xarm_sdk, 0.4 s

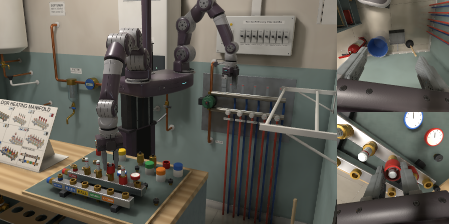R 302 -574 982, 0 0 -100, 47 88 0, 31. L 324 257 1153, 0 0 -100, 0 100 0, 94. Base. Camera 1166 -1248 1505, -62 73 -28, 76 65 0
right.set_servo_cartesian([301.9, -574.3, 982.4, 179.8, 0.0, 151.9])
right.set_gripper_position(280)
left.set_servo_cartesian([323.6, 256.5, 1153.4, 180.0, -0.1, 180.0])
left.set_gripper_position(850)
base.move(0.0, 0.0, 0.0)

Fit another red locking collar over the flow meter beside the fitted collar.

right.set_servo_cartesian([301.2, -574.0, 956.6, 179.8, 0.0, 151.9])
right.set_gripper_position(190)
left.set_servo_cartesian([323.7, 256.6, 1153.3, 180.0, -0.1, 180.0])
base.move(0.0, -0.2, 0.0)
